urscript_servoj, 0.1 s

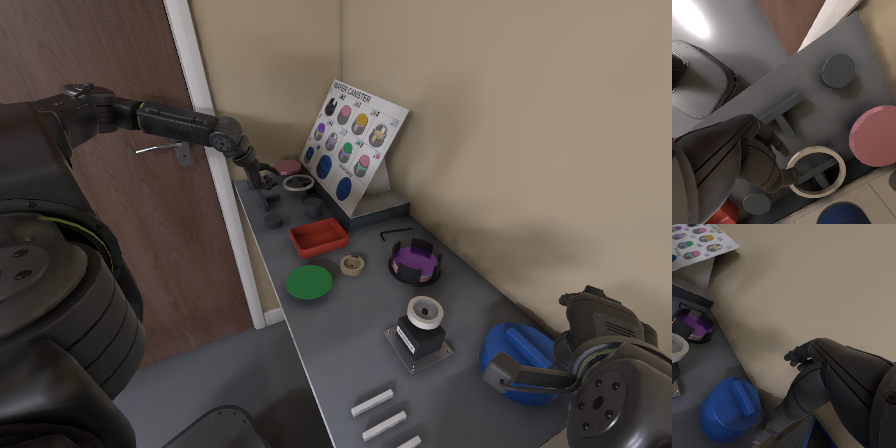R joints 89 108 -94 116 98 -23 -12, 453 -451 1041, 41 10 -91, 88 20 42, 81, tips 13 -10 103, 18 89 104, 3 90 105, -11 90 102, -24 88 86. L joints 85 67 -101 109 64 -53 -138, 562 300 933, 89 -15 -42, 42 -7 91, 9, tips 12 -24 104, 13 -55 105, 5 -37 62, -9 -34 55, -18 -33 50. Torso joints 729. Base. Camera 131 -421 1352, 56 59 -58, 72 -69 -1
servoj([1.5538, 1.8781, -1.6492, 2.0202, 1.7150, -0.4091, -0.2023]) # right
rq_move(0) # right
set_thumb([0.013, -0.010, 0.103]) # right
set_index([0.018, 0.089, 0.104]) # right
set_middle([0.003, 0.090, 0.105]) # right
set_ring([-0.011, 0.090, 0.102]) # right
set_little([-0.024, 0.088, 0.086]) # right
servoj([1.4904, 1.1615, -1.7690, 1.8982, 1.1235, -0.9315, -2.4091]) # left
rq_move(227) # left
set_thumb([0.012, -0.024, 0.104]) # left
set_index([0.013, -0.055, 0.105]) # left
set_middle([0.005, -0.037, 0.062]) # left
set_ring([-0.009, -0.034, 0.055]) # left
set_little([-0.018, -0.033, 0.050]) # left
set_torso([0.729])
set_base([0.000, 0.000, 0.0000])

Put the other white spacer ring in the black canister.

servoj([1.4425, 1.1201, -1.7825, 1.8484, 1.0712, -0.8858, -2.3767]) # left
rq_move(222) # left
set_thumb([0.013, -0.023, 0.104]) # left
set_index([0.013, -0.056, 0.105]) # left
set_little([-0.017, -0.033, 0.049]) # left
set_base([0.000, 0.000, 0.0001])
